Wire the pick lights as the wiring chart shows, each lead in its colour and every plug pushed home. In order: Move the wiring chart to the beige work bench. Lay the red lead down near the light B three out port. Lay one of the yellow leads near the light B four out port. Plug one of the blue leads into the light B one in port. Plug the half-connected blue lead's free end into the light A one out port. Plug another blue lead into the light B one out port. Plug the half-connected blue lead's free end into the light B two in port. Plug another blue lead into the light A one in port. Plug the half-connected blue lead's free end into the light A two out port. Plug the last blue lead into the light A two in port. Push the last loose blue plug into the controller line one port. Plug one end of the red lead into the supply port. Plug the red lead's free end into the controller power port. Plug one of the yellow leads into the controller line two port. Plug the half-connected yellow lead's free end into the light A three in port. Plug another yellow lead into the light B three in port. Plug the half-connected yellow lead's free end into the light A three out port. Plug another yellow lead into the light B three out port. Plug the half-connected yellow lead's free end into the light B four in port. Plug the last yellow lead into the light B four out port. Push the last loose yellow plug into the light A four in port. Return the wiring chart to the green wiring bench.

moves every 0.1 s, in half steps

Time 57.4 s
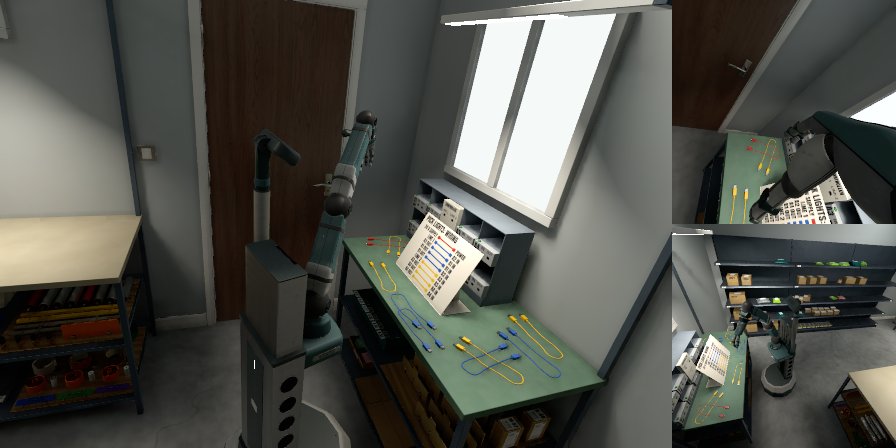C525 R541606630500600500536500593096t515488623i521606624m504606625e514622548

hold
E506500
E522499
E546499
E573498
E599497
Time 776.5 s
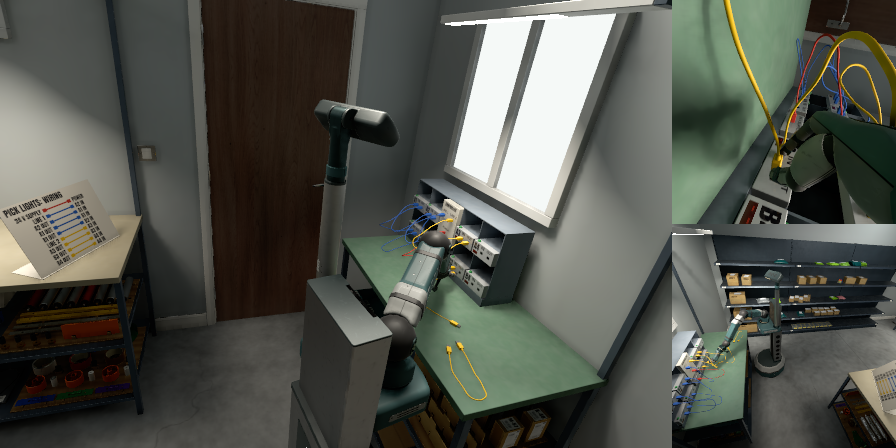C525 R653713606580552532468492594005t512531624i516557625m507545562e590629502

R514498509510504502500
R508502503507502502500
Rt500509498i502491497
hold
hold
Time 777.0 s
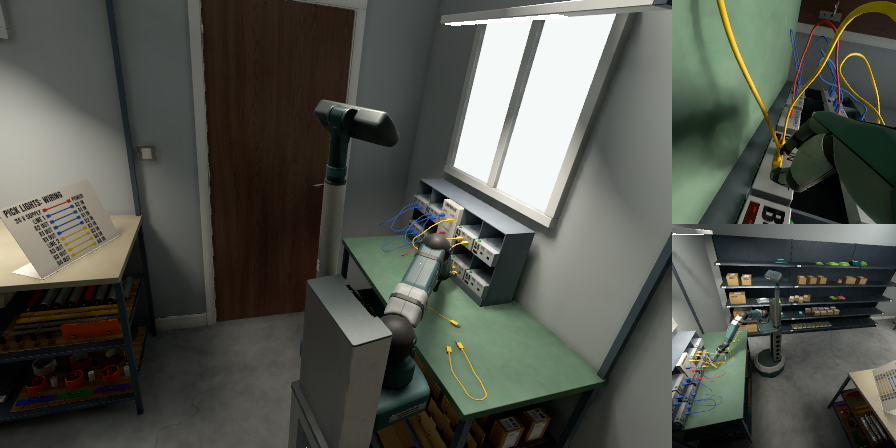C525 R655713607580551533470486594005t511531624i516557625m507545562e591632502

hold
hold
R501498499501504507500
R504498496505506514500
R504498496505506512500
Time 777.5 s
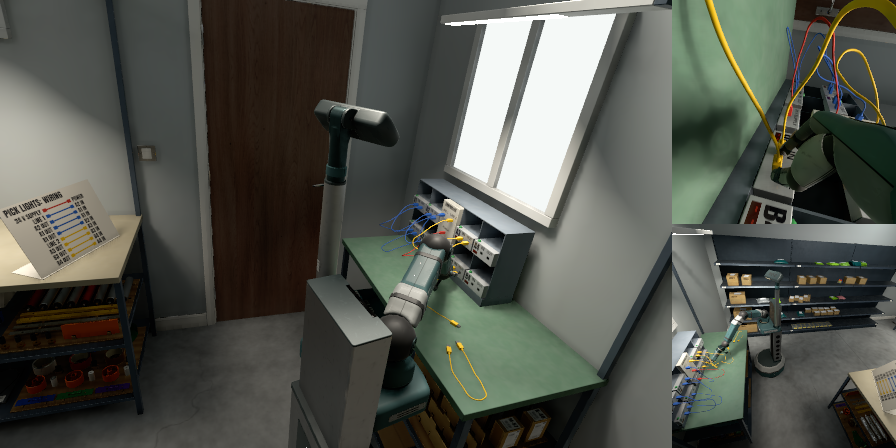C525 R656713607578555532473483595004t510532624i517557625m507545562e591631502

R501500499502502506500
hold
hold
hold
R503500500
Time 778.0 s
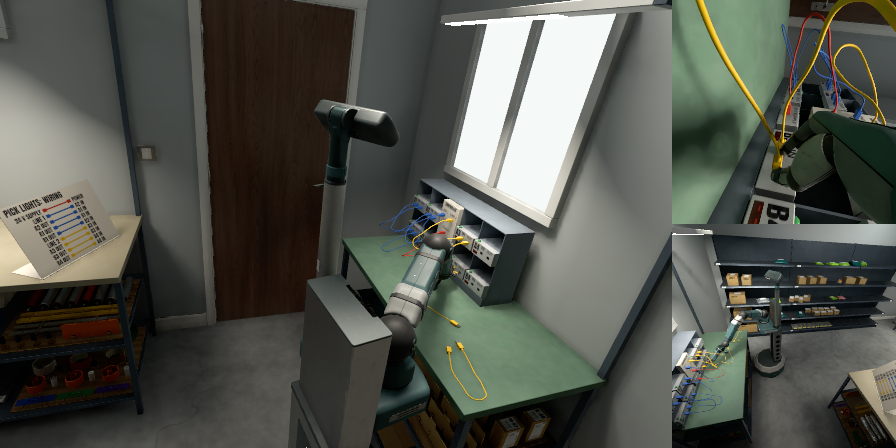C525 R656713607577556531474482595004t510532624i517557625m507545562e591631502

R505502503
R507502505501500501500
R505502503
R503500503500500500500
R503500503
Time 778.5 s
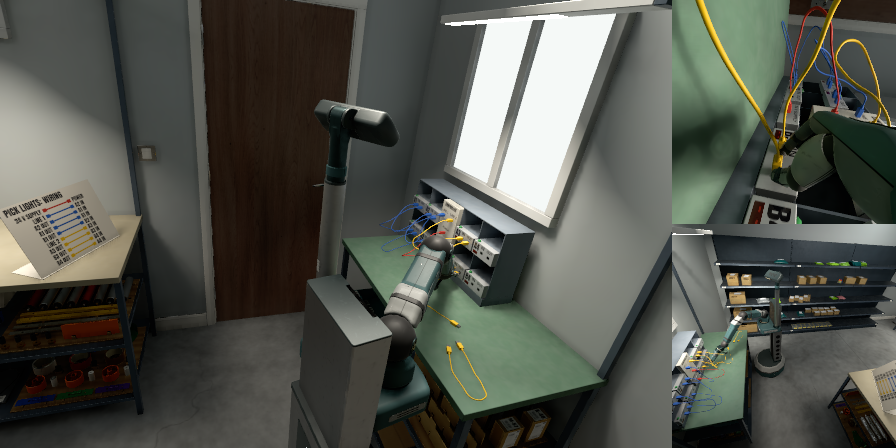C525 R657713608576556531475481595004t510532624i517557625m507545562e592633502

R503500500
R504500496
R503498497
R501496501
R501498504
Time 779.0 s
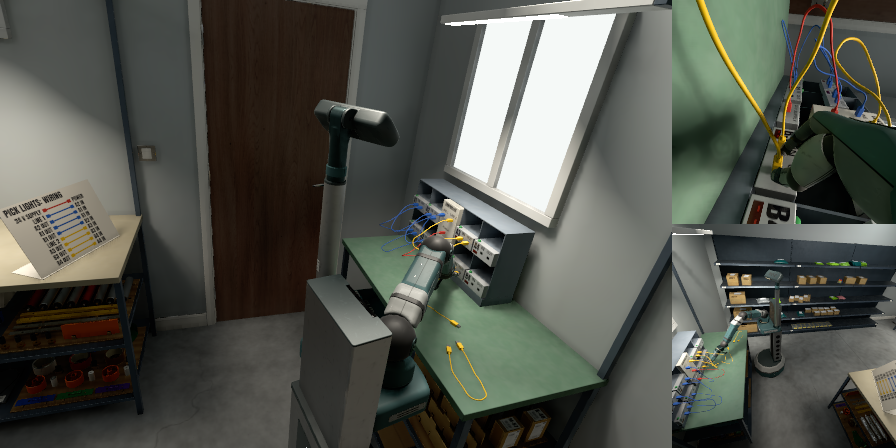C525 R657713608577556531475482595004t510532624i517557625m507545562e592633502

R500502506
R500504503
R503504500
R503502497
R503498497
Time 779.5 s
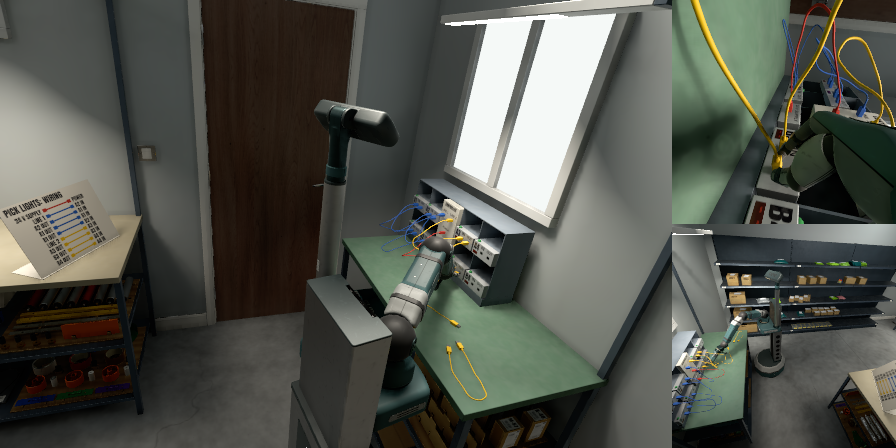C525 R658714608577556531475482595004t510532624i517557625m507545562e592634502

R504498499t503511496i501490496
R504498502t503509497i501492497
R505498503500500500500t503511497i501490497
R505500503t503514497i502488496
Rt502516496i502486495
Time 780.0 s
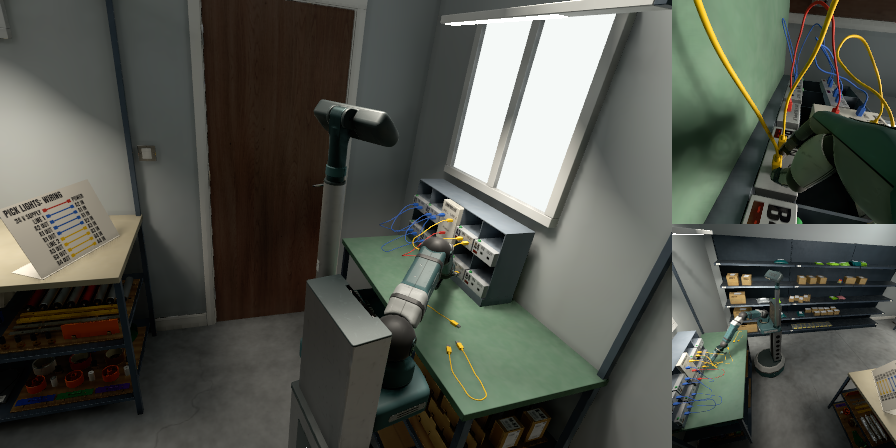C525 R658713608577556531475482595004t510532624i517556625m507545562e592634502

Rt502518494i502484493
Rt503520493i502483492
Rt503521493i502482492
Rt503525491i502479490m500500501
R503502503t505536483i503469482
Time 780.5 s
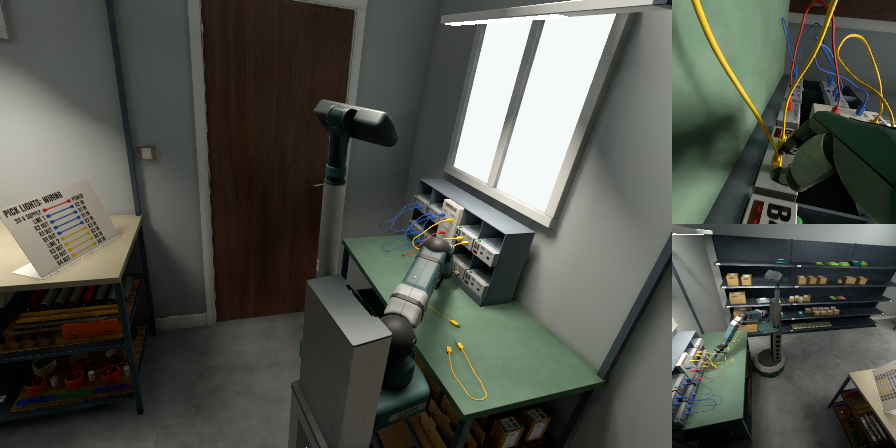C525 R658713608577556531475481595003t510532624i518556625m507545563e593634502

R505500506500500500500t506537482i504467481
R507498505t507538482i505466480
R510496505
R511498504
R513500499500502500500
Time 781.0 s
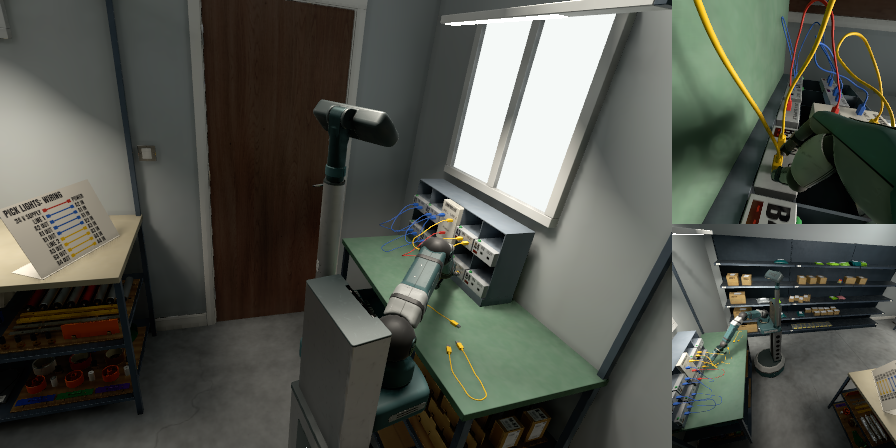C525 R659713608577556531476481595003t509532624i517555625m507545563e593635502

R514504501
R514506504
R515506508
R516506510
R516502510t510538481
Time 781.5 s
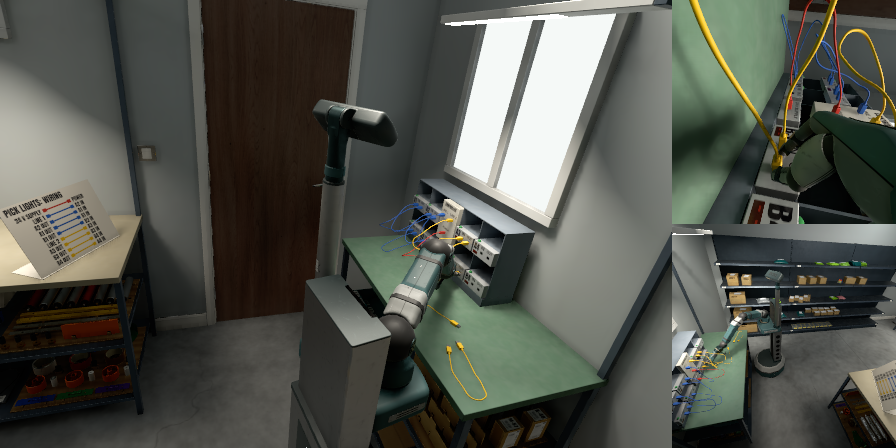C525 R660713609577556530476481595003t510532624i517554624m507545563e593636503

R518500511
R518498511
R514498507
R515500505
R518502505
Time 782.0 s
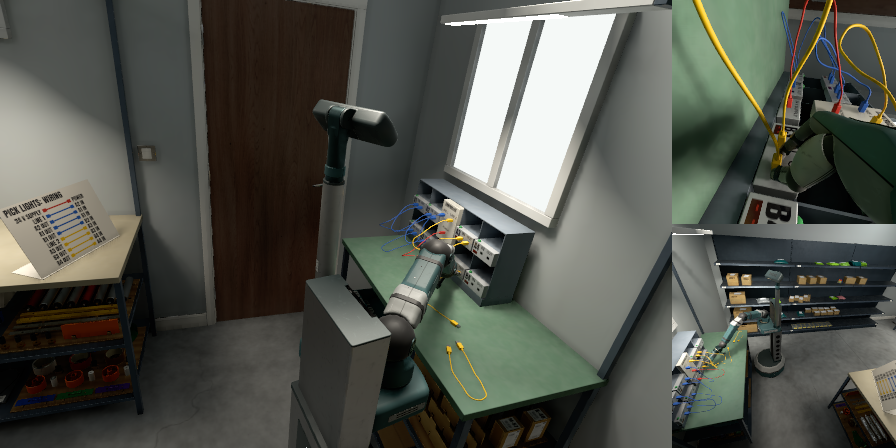C525 R661713610577557530476482595003t512532624i518555625m507545563e594637503

hold
hold
R508502503
R500502500
R497500500
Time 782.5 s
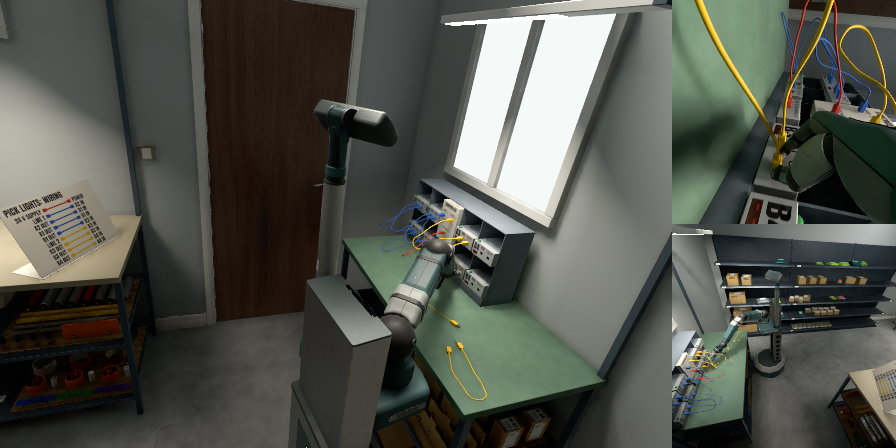C525 R661713609577556530476481595002t511533623i517556625m507545563e593636503

R496500498
R497498497
R499498499500500500500
R497498500
Ri506465478
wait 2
R499498499
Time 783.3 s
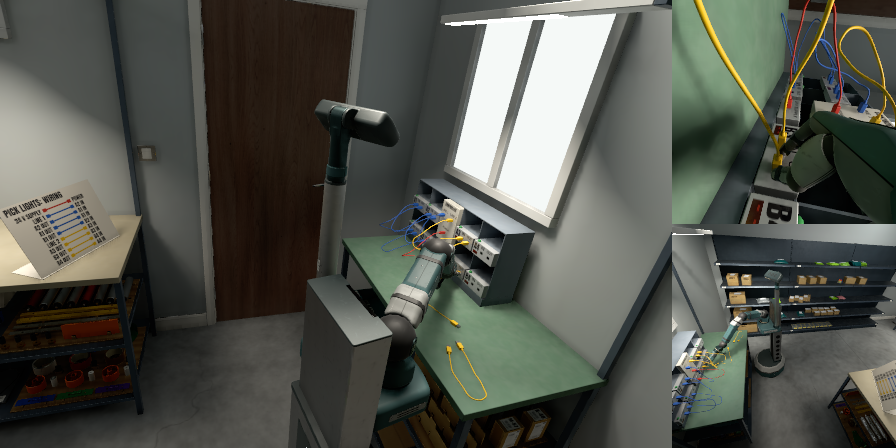C525 R660713609577557531476481595002t510533623i517556625m507545563e593636503

R499498496t507529489i504473486
R500500494t502510497i501490496
R501498492t500499500i500501500
R496494490t501497500i500503500
R491488490t500494500i500503500
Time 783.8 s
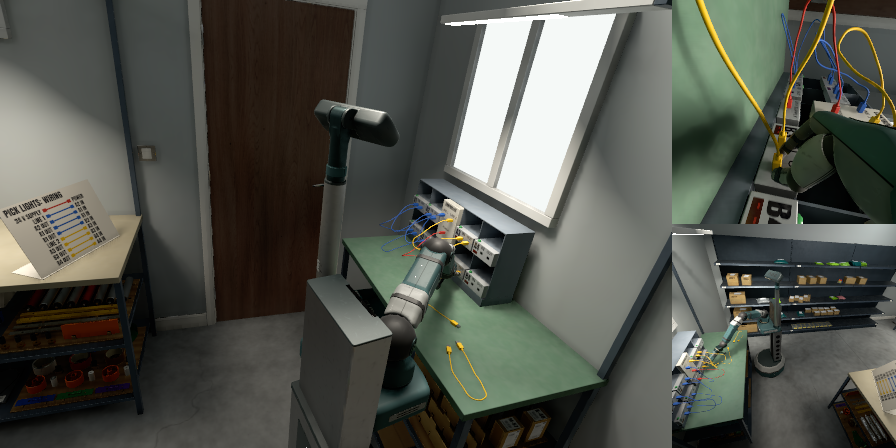C525 R660713609577556530476481595005t510532623i517559626m507545563e593635502

R481476487500498500500t502493500i499506499m500498503
R471468485t503496501i498506499m500498507
R464462484500496500500t504499501m499499509
R464460484i499502500m500500503
R472470487500498500500t502501500m500500502
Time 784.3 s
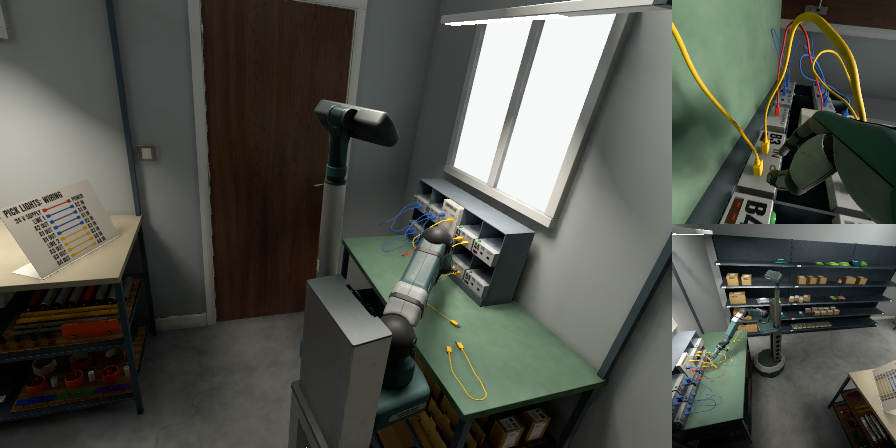C525 R652704605576556533474481595014t514526624i515568625m506543571e589623499

R485482492i500499500m500500502
R495492497m500501503
Rm500500502
Rm500501502
hold
R497498497t500495500i500505500
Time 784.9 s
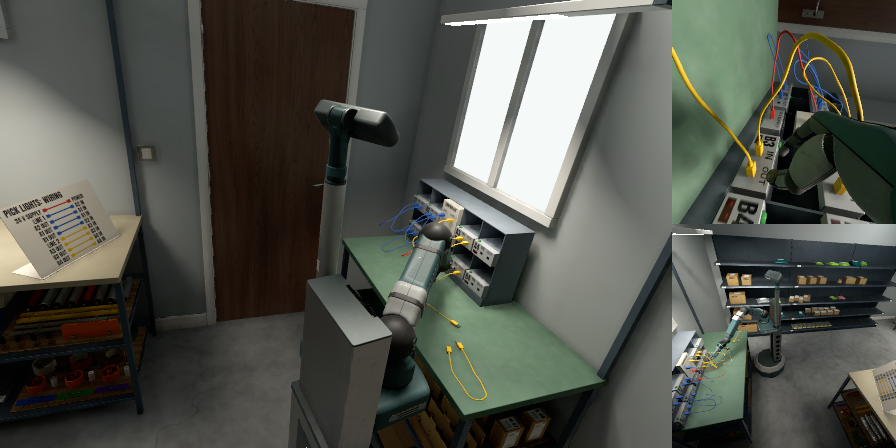C525 R650702604576556533473481594013t515527624i515567625m507543574e588620498

R487490477
R476480455500500500500
R467474438
R465472433
R462472427
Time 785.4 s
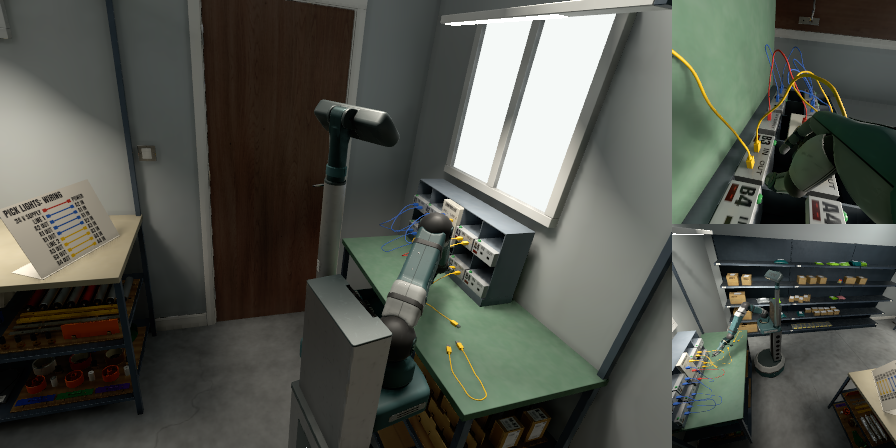C525 R643697591576556533473481594021t515522624i515572625m507544574e584608491

R461470422
R460468421
R462470421497500500500
R474474422493502501500
R488478423487504503500
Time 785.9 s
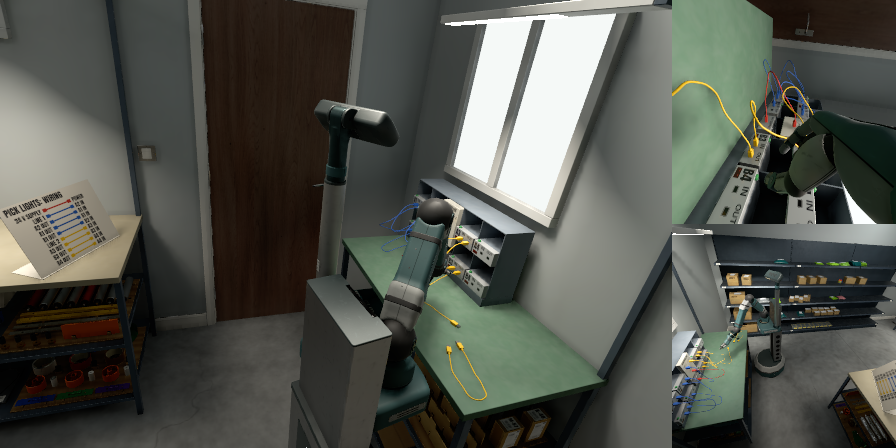C525 R633689572576556533473482594021t515522624i515572625m507544574e577593476

R512484426475506508500
R536488426467510514500
R551490425459512517500
R558490427458512519500
R555490435462510517500
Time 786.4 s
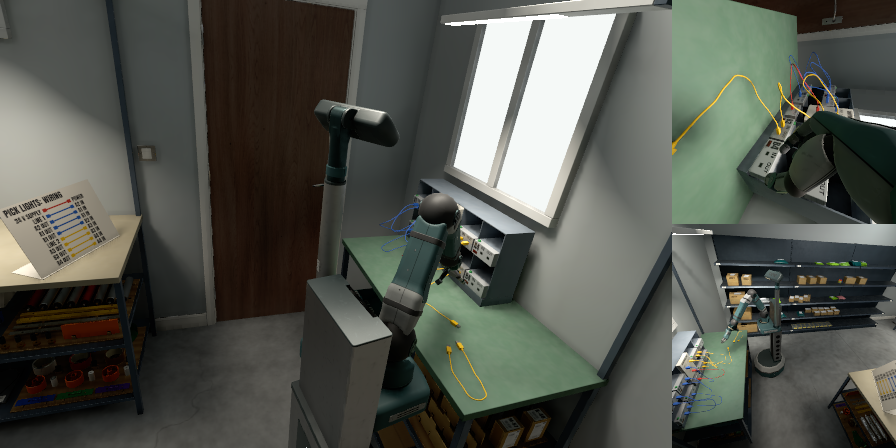C525 R641686550570571507481509598021t515522624i515572625m507544574e575586464

R546490449469508517500
R532492467478506511500
R520496480488502508500
R509498489494502502500
hold
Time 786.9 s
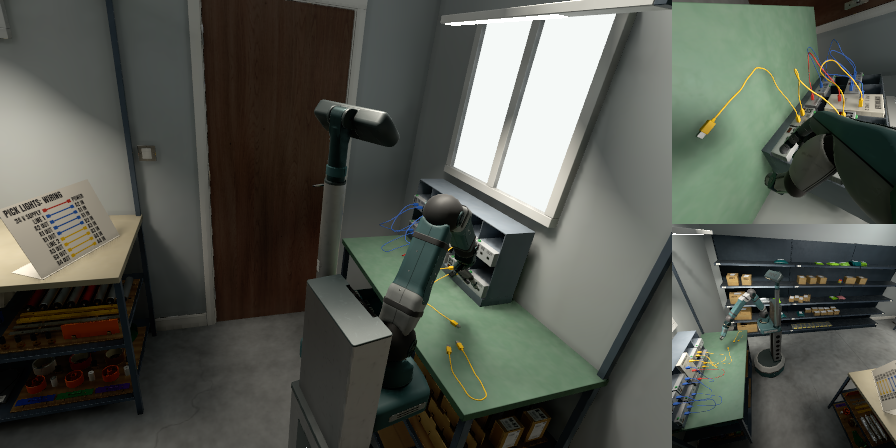C525 R647685541563577491483524596021t515522624i515572625m507544574e576585462

hold
hold
B499500500
B491500500
B480500500
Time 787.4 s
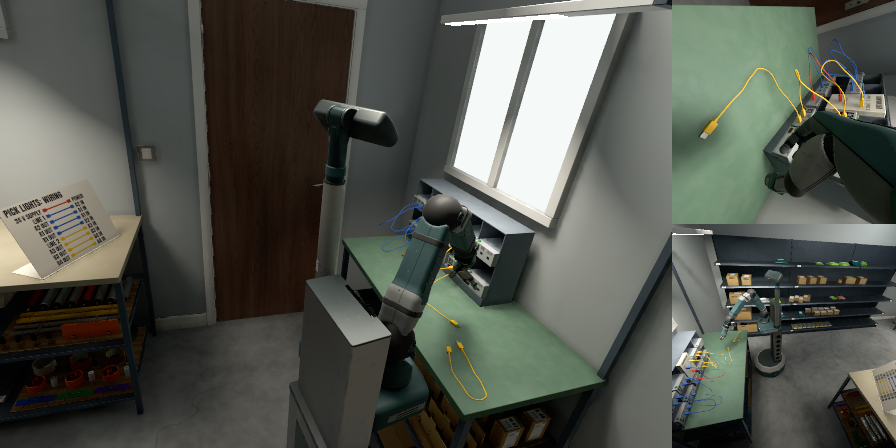C525 R646685540563577491483524596021t515522624i515572625m507544574e575585461

B475500500
B481500500
B492500502
B499500506
B501500513
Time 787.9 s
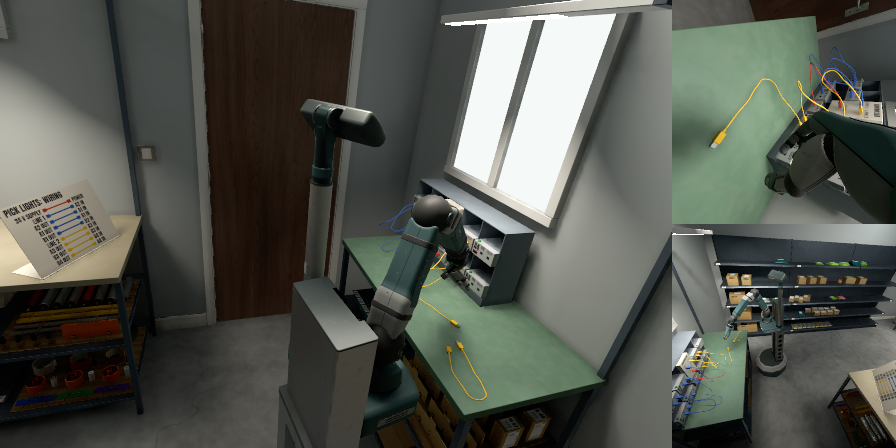C525 R638685538563577492482524595021t515522624i515572625m507544574e568585458

B500500521
R497500500 B500500529
R498500501500500500500 B500500536
B500500543
B500500549
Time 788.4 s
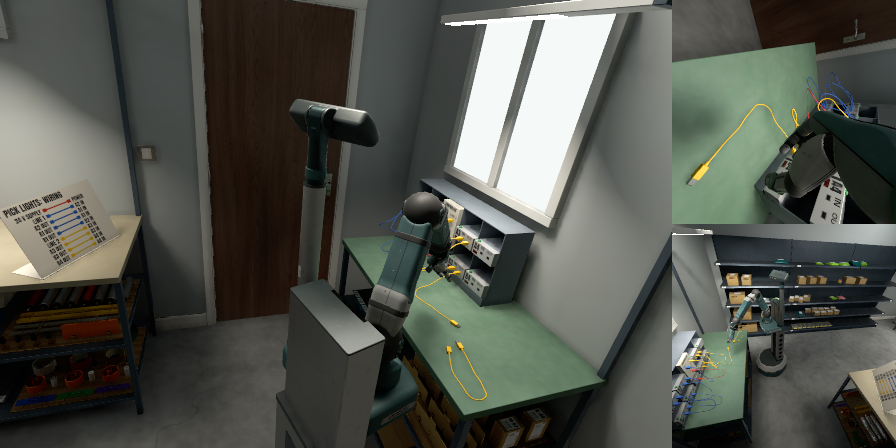C525 R621685551563577500470524592021t515522624i515572625m507544574e564585462

R500500500 B500500554
B500500560
B500500565
R497500499 B500500570
B500500573
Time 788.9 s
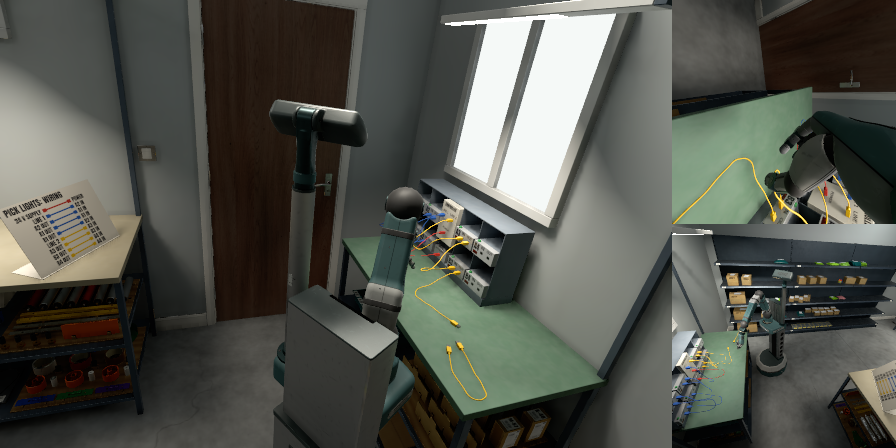C525 R587685569561577516448524582021t515522624i515572625m507544574e553585469

B500500577
B500500579
B500500581
B500500583
B500500584
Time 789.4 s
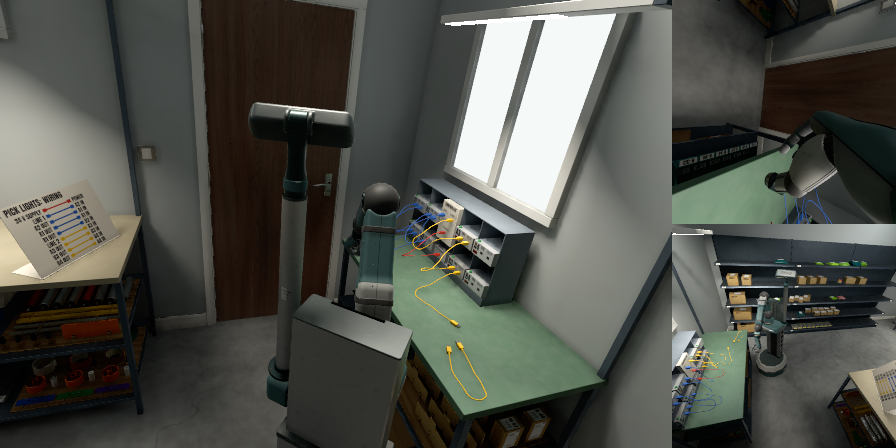C525 R540685579554577534426524563021t515522624i515572625m507544574e538585473

R498498500 B500500584
B500500582
R500500500 B500500581
B500500580
B500500577
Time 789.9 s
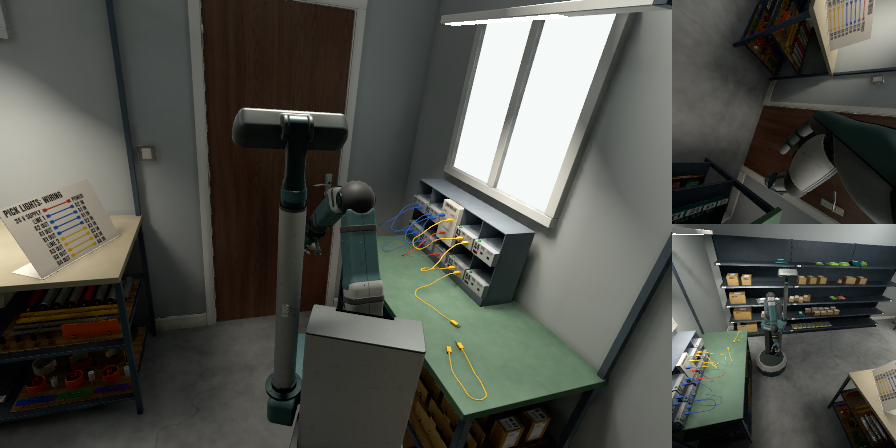C525 R491685574541577549410524537021t515522624i515572625m507544574e522585473

B500500573
B500500568
B500500564
B500500559
R500500500 B500500554
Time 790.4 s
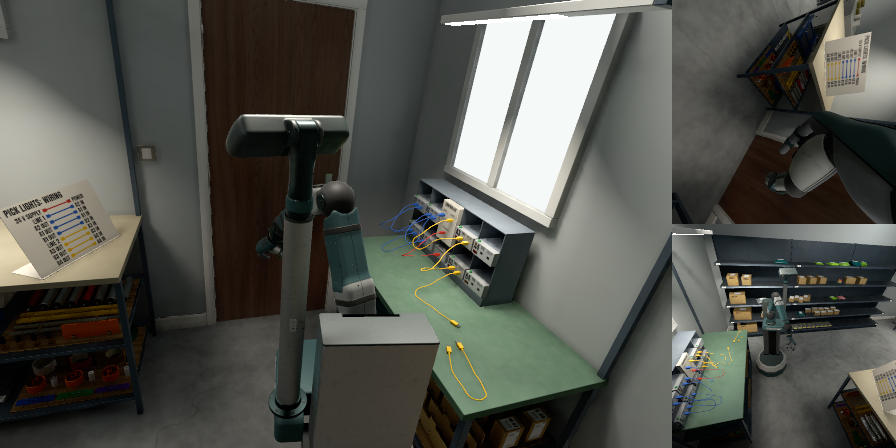C525 R457685561529577556404524516021t515522624i515572625m507544574e509585468

B500500548
B500500542
B500500534
R502500501 B500500527
B500500520
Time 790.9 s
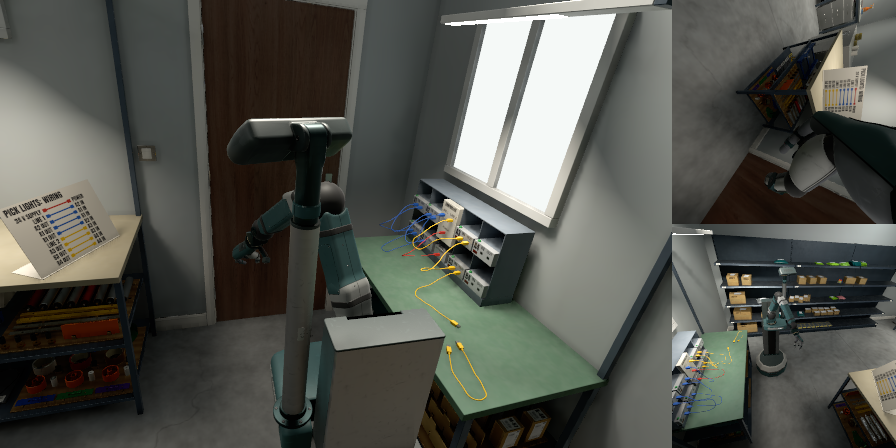C525 R437685548520577560403524501021t515522624i515572625m507544574e502585465

B500500513
R502500501 B499500506
B492500501
B478500499
B462500499
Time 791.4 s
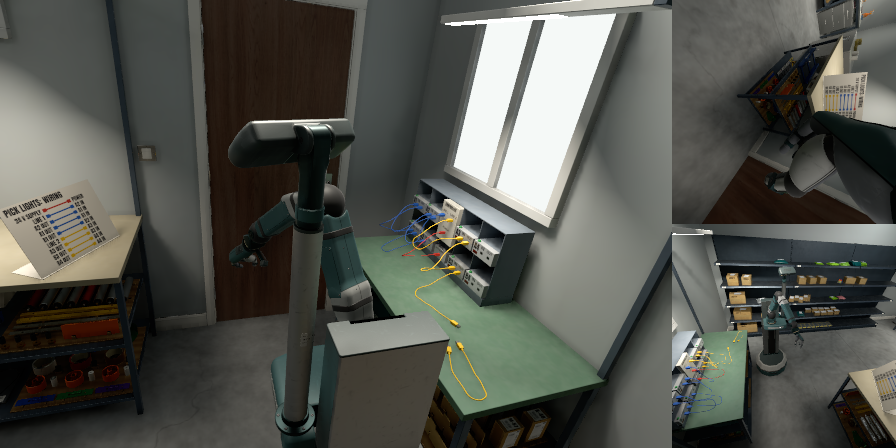C525 R436685541519577560403524499021t515522624i515572625m507544574e502585460

B452500500
R501496496 B450500500
B454500500
B465500500
B481500501
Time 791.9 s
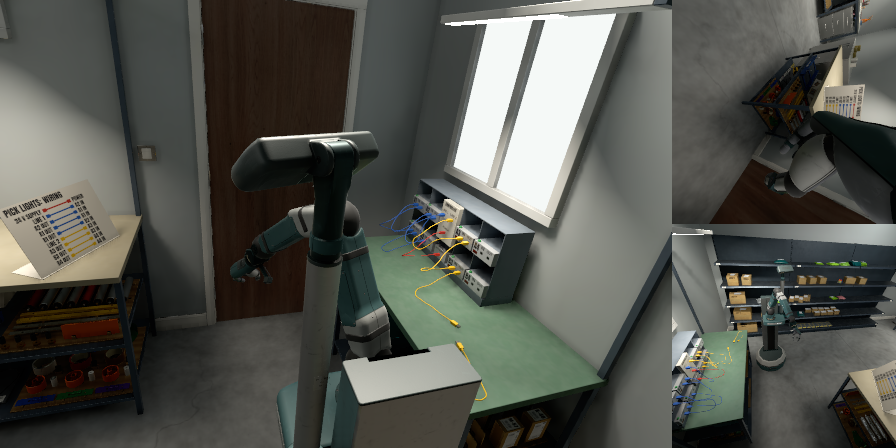C525 R443684518519577561403524499021t515522624i515572625m507544574e510585437

B495500498
B501500493
B501500485
B500500477
B500500469
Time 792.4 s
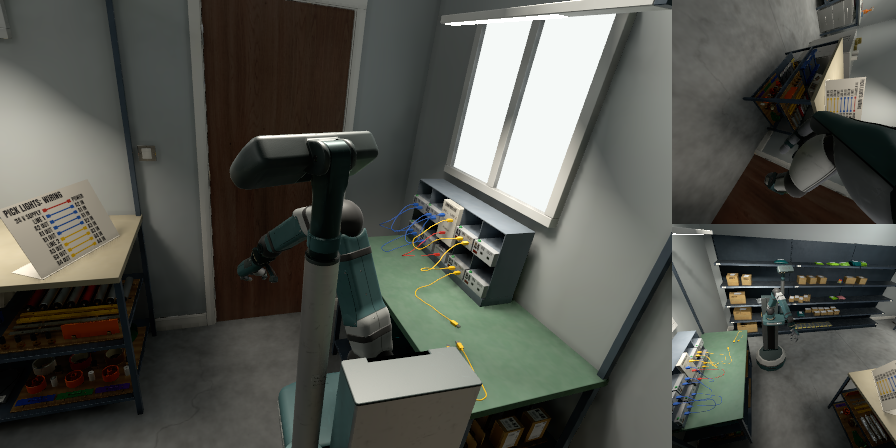C525 R450685523522577560403524504021t515522624i515572625m507544574e512585437

R502502501 B500500463
R502500501 B500500456
B500500450
R502500501 B500500444
B500500439
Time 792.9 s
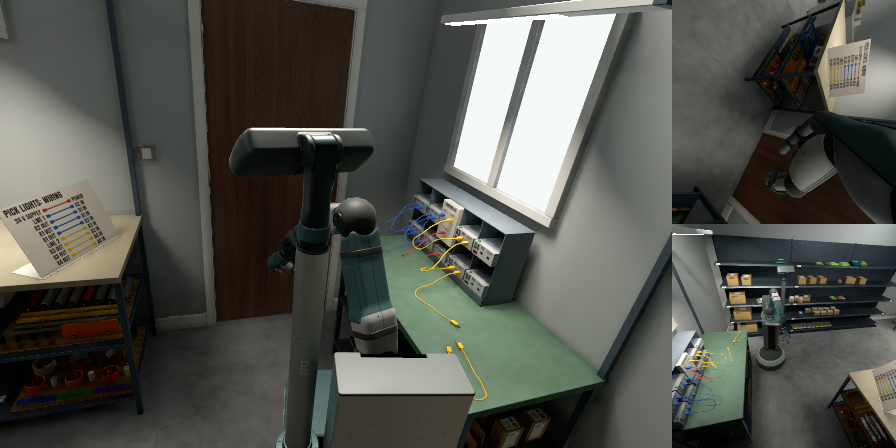C525 R472685536531577555405524520021t515522624i515572625m507544574e520585441

B500500434
B500500430
B500500426
B500500423
R502498501 B500500420
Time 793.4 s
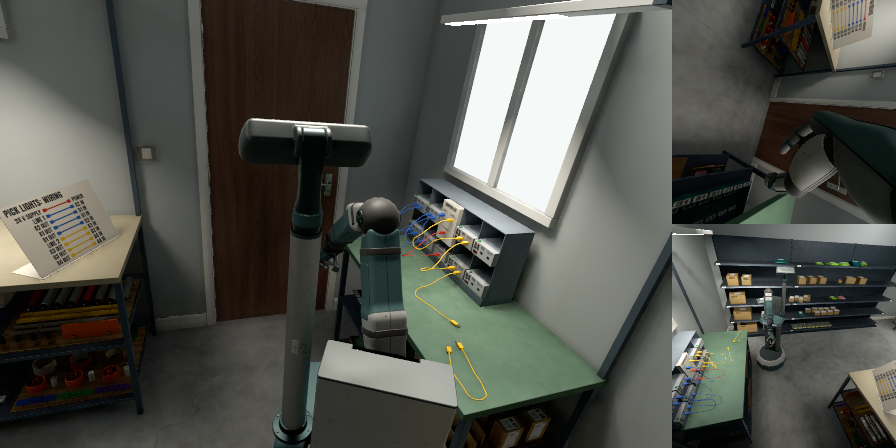C525 R518685550547577543415524547021t515522624i515572625m507544574e533585445

B500500419
B500500417
B500500417
B500500417
B500500417
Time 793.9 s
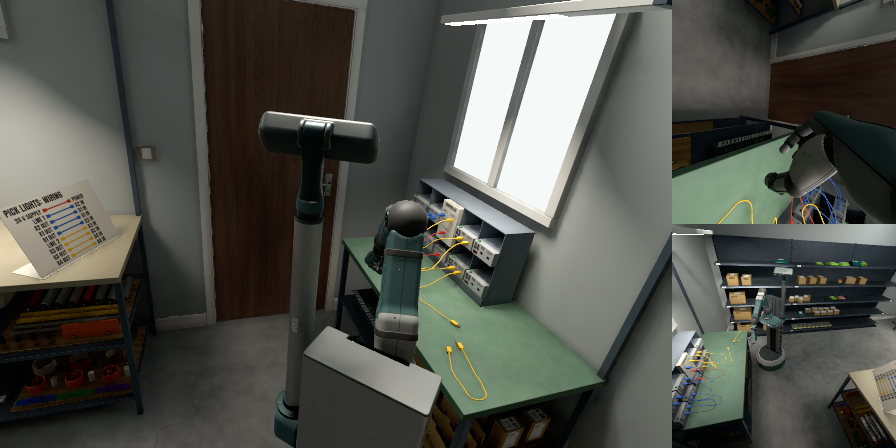C525 R568685549558577527434524571021t515522624i515572625m507544574e550585444

B500500419
B500500421
B500500425
B500500428
B500500432
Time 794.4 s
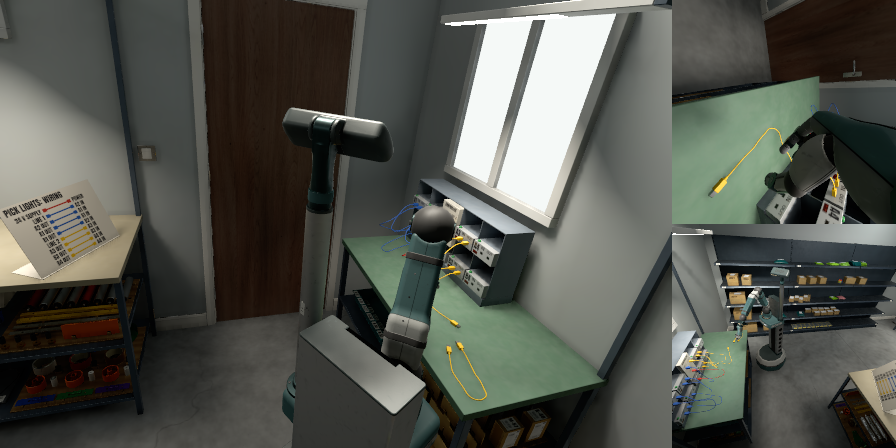C525 R608685536563577511455524586021t515522624i515572625m507544574e564585439

B500500437
B500500443
R499500498 B500500448
B500500454
R500500500 B500500461
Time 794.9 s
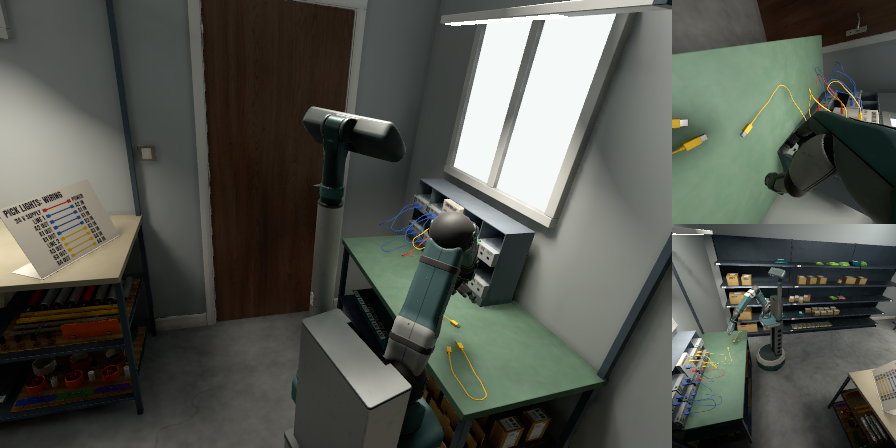C525 R638685517563577496476524594021t515522624i515572625m507544574e573585433

B500500468
B500500475
R500500500 B500500482
R498500501 B500500489
B502500496
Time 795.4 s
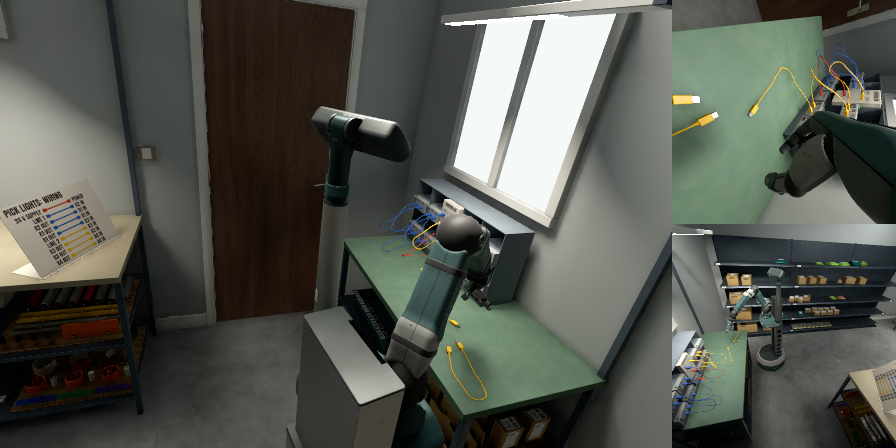C525 R647685509563577492483524596021t515522624i515572625m507544574e577585430

B511500500
B522500501
B526500500
B519500500
hold
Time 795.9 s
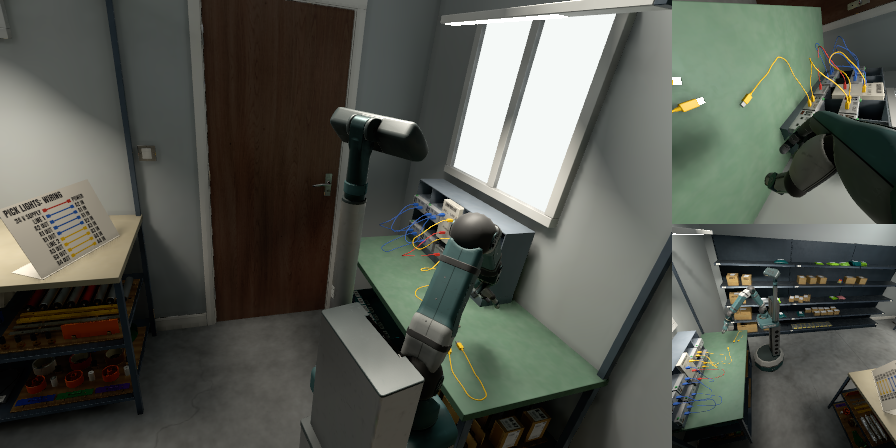C525 R656685514563577492483524595021t515522624i515572625m507544574e585585434

hold
hold
hold
hold
hold
